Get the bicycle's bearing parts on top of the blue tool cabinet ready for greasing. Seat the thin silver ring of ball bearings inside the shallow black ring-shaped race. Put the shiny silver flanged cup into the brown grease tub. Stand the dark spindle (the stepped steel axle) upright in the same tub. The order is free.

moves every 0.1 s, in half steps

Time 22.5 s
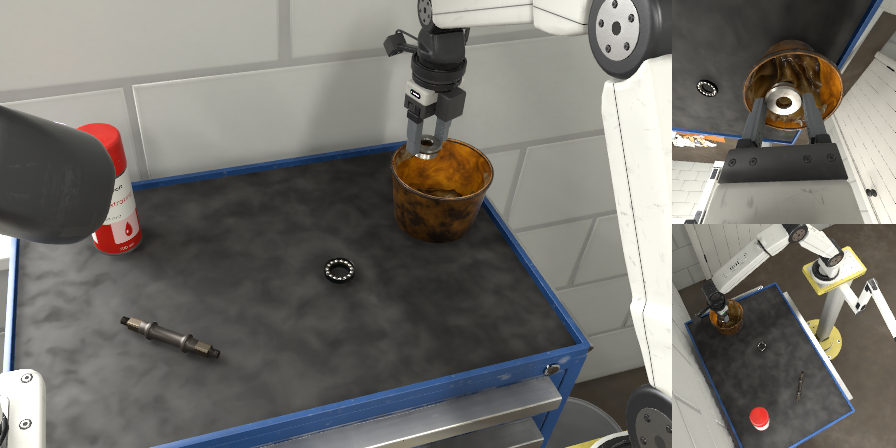C542 R535643445499600500579501561042

R500536500
R500554500
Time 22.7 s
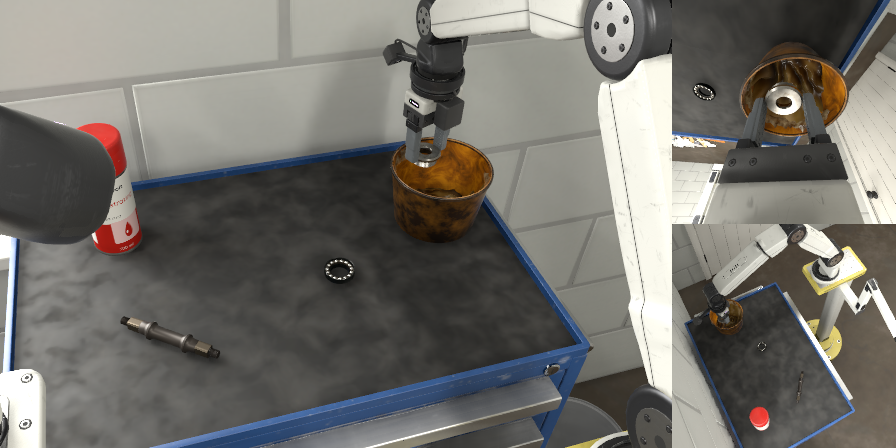C542 R535647445499600499579501561042

R500562500
R500562500
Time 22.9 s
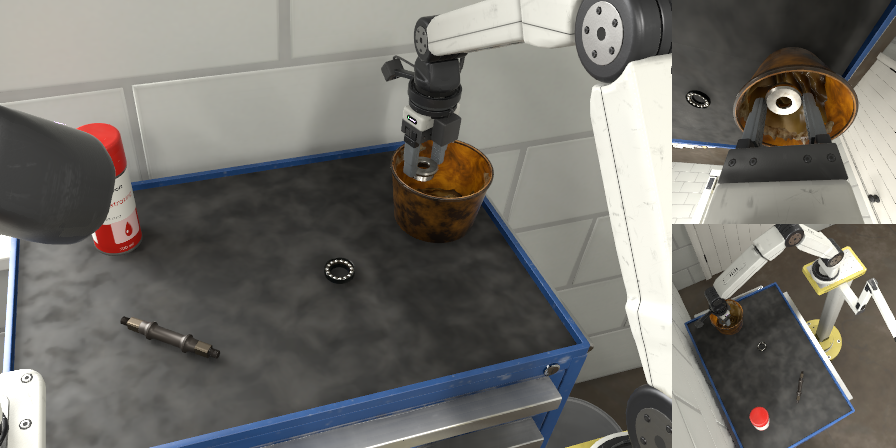C542 R535654445499600499579501561042

R500558500
R500546500
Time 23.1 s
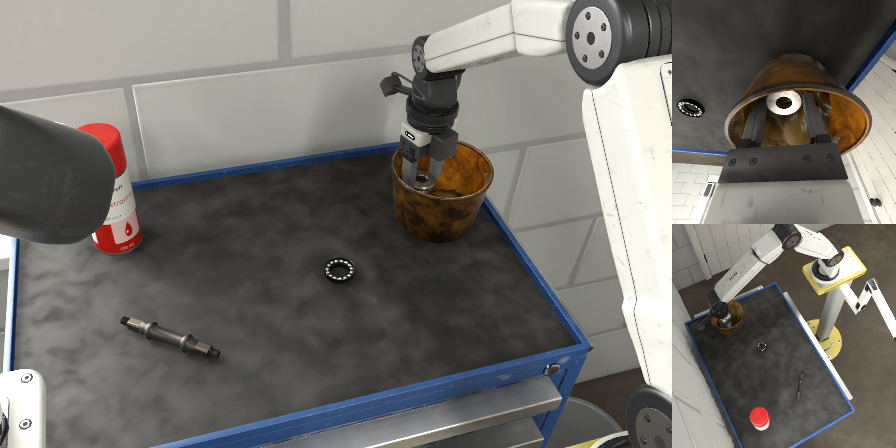C542 R535660445499600499579501561042

R500536500
R500526500
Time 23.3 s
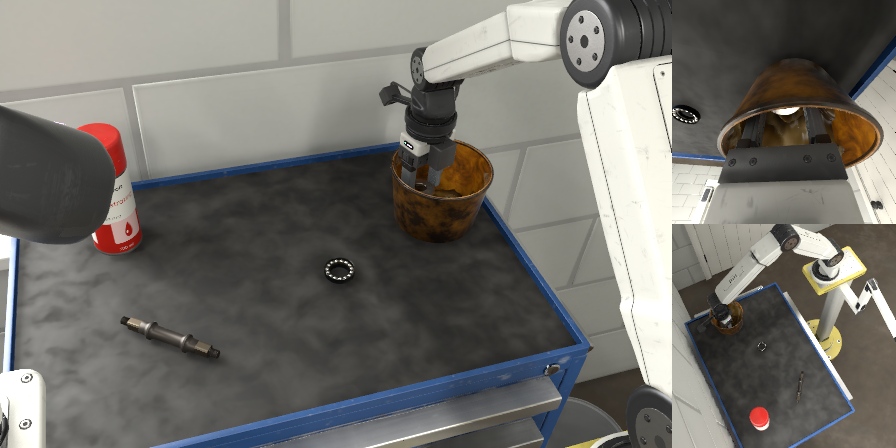C542 R535663445499600499579501561042

R500518500
R500510500
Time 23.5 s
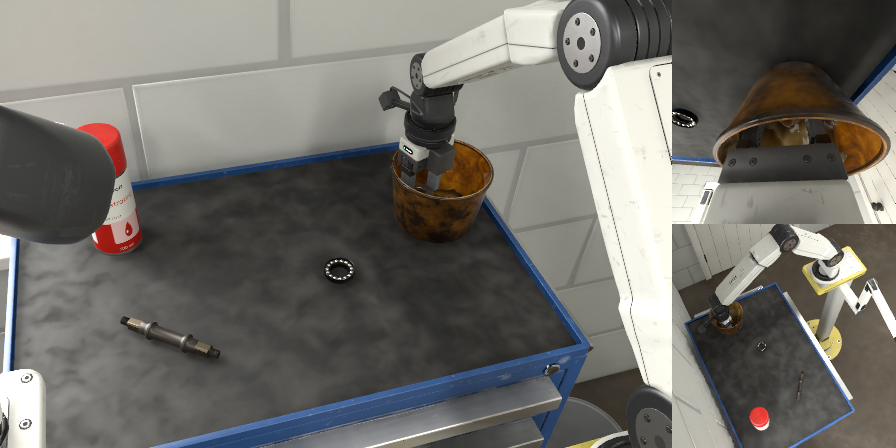C542 R535665445499600499579501561042

R500504500500500500514
R500502500500500500508
